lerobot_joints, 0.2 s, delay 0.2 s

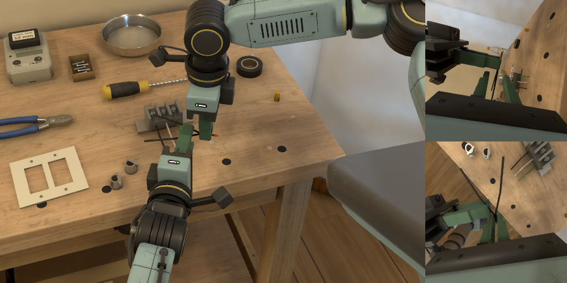R joints -42 137 37 88 124 -78 8, 480 -342 140, 0 0 -100, 31 -95 0, 7. L joints 74 -9 -85 63 63 2 98, 503 -316 130, 30 -95 1, 1 -1 -100, 30. Torso joints 210. Camera 166 287 813, 30 -64 -71, -89 -45 2
{"right_j1.pos": -42.2, "right_j2.pos": 136.8, "right_j3.pos": 37.1, "right_j4.pos": 88.5, "right_j5.pos": 123.7, "right_j6.pos": -77.6, "right_j7.pos": 7.8, "right_grip.pos": 7, "left_j1.pos": 73.6, "left_j2.pos": -9.5, "left_j3.pos": -85.5, "left_j4.pos": 63.1, "left_j5.pos": 63.4, "left_j6.pos": 1.5, "left_j7.pos": 98.4, "left_grip.pos": 27, "t1.pos": 210.3}

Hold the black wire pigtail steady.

{"right_j1.pos": -42.2, "right_j2.pos": 136.8, "right_j3.pos": 37.1, "right_j4.pos": 88.5, "right_j5.pos": 123.7, "right_j6.pos": -77.6, "right_j7.pos": 7.7, "right_grip.pos": 0, "left_j1.pos": 79.5, "left_j2.pos": -14.4, "left_j3.pos": -94.3, "left_j4.pos": 55.0, "left_j5.pos": 66.4, "left_j6.pos": 7.4, "left_j7.pos": 105.5, "left_grip.pos": 27, "t1.pos": 210.3}
